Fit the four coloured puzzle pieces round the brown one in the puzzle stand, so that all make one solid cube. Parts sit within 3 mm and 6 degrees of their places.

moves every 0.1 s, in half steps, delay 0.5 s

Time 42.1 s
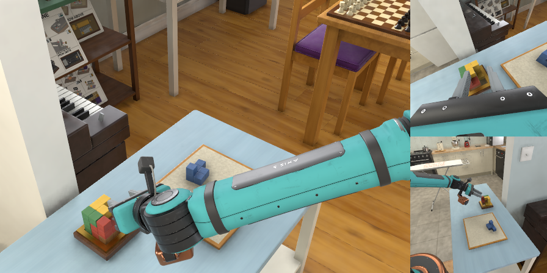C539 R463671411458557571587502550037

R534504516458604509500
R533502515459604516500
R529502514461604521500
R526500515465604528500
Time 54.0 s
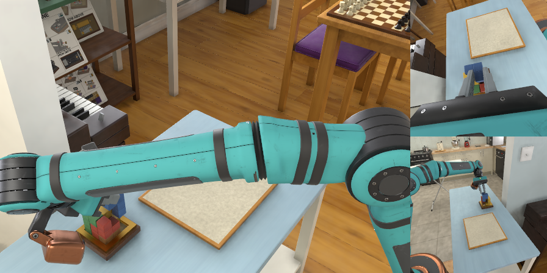C539 R457669409542570557580501440020

R504512502
R504512502
R502510501
R502510501
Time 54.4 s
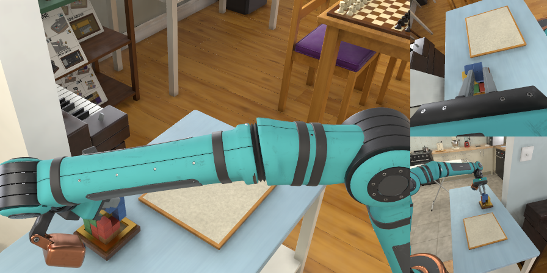C539 R457671409542570557580501440020

R503510499
R503512499
R502512501
R502512501
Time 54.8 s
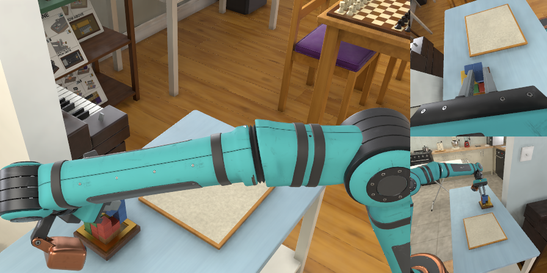C539 R457673409542570557580501440020

R502510501
R502508501
R502506501
R502504501
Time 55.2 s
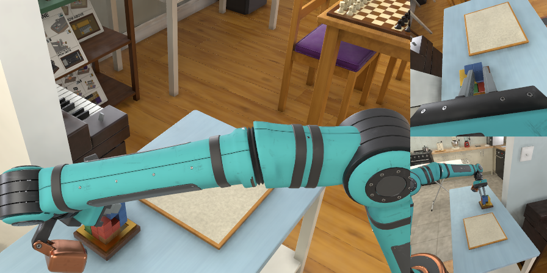C539 R457676409542570557580501440020

hold
R503500499
hold
hold
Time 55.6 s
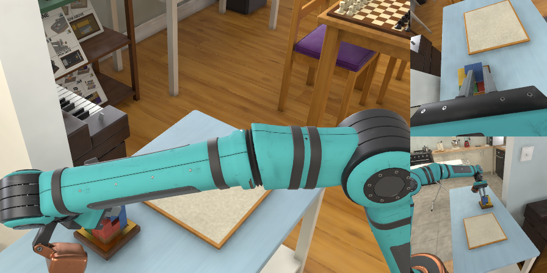C539 R457677409542570557580501440020

hold
R502496501497500501514
R502496501497500501508
hold
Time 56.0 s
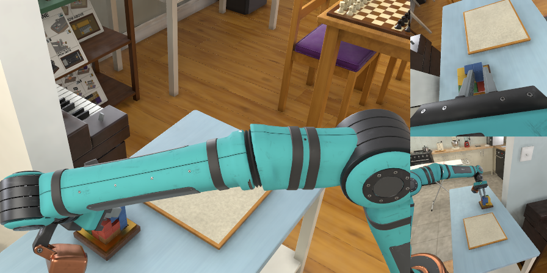C539 R456678409542570557580501440020

R504498502500500500500
R501496498
R500492496
R493482488
R487470481
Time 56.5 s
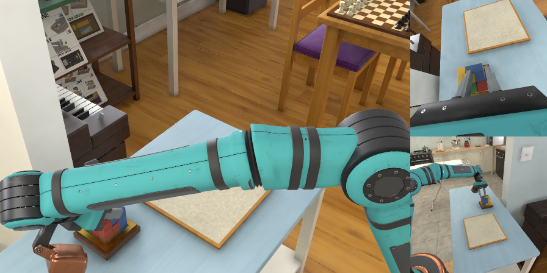C539 R456678409542571557580500440028

R482456474500500500532
R480440468
R481436469
R487440476
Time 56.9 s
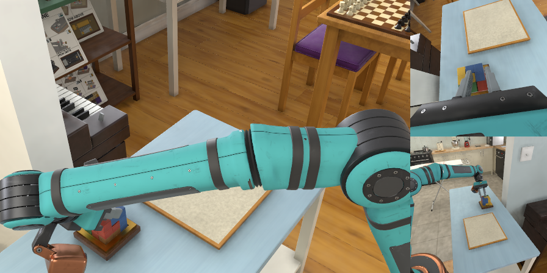C539 R456677409542571557580500440028

R492456485
R496472494
R501486498
hold
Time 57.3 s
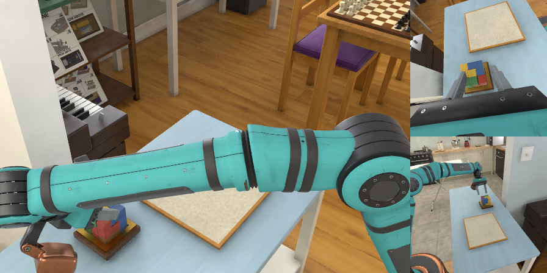C539 R453670404542571557580500440060

hold
hold
hold
hold
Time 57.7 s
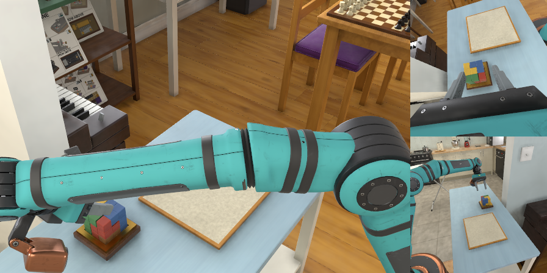C539 R451665402542571557580500440060

hold
hold
hold
hold
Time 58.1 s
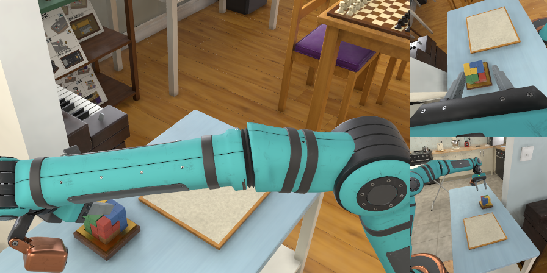C539 R451664402542571557580500440060

hold
hold
hold
hold
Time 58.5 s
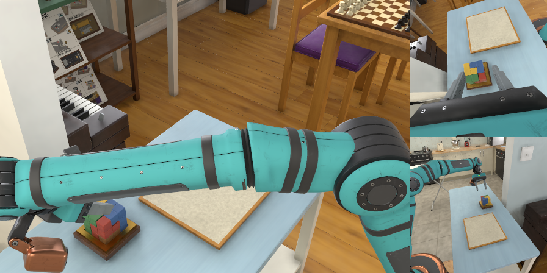C539 R451664402542571557580500440060

done
